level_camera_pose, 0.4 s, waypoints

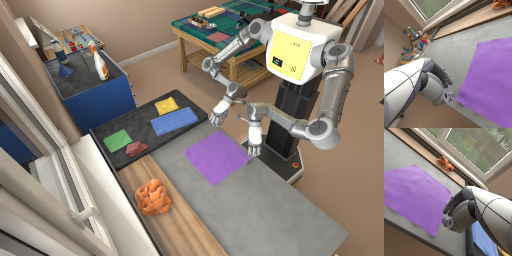R 98 975 972, -10 99 -8, -80 -13 -59, 9, tips 17 40 132, 24 64 134, 7 67 134, -12 69 131. L 252 978 755, 1 100 0, 8 0 100, 18, tips 16 -34 134, 25 -68 136, 7 -69 136, -11 -69 131. Base. Camera 1061, -5 72 70, 100 7 0
R525744493490599492420487441009t500500500i500500500m500500500r500500500 L563744439501600500508500600018t500500500i500500500m500500500r500500500 B500500500

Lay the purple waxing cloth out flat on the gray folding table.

R523743490496600497420495440020t499492502i500505501m500501501 L558743440500600500554500584019t500501500
